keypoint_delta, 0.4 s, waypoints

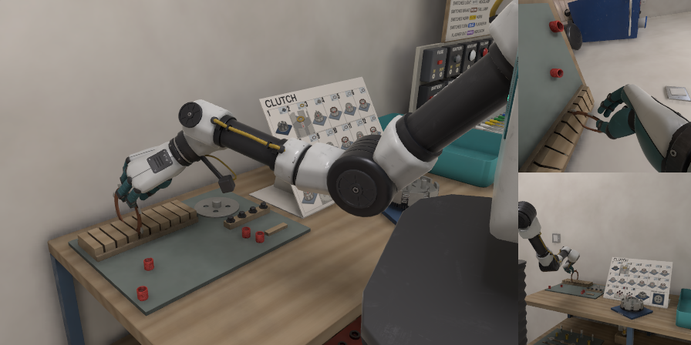R -245 390 844, -48 71 52, -73 0 -68, 11, tips 15 34 124, 24 60 125, 6 60 125, -10 40 66, -21 39 60. Base. Camera 512, 0 37 93, 100 1 0

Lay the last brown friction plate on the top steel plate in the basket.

R489514509504502503498502496t500500500i500500500m500500500r500500500l501500500 B500499500
